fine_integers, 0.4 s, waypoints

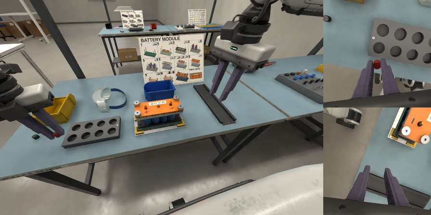R 383 -301 189, 0 0 -100, 99 17 0, 33. L 439 270 103, 1 0 -100, 29 -96 0, 17. Base. Camera 148 -23 427, 68 -20 -71, -28 -96 0
38295,-30081,18896,20195,24036,33,3330,43916,27007,10295,-31059,-4521,-109,1678,0,0,0

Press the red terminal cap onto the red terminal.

38288,-30080,18890,20201,24042,45,3330,45233,12445,13448,-31116,-4518,-92,879,24,-1,-1
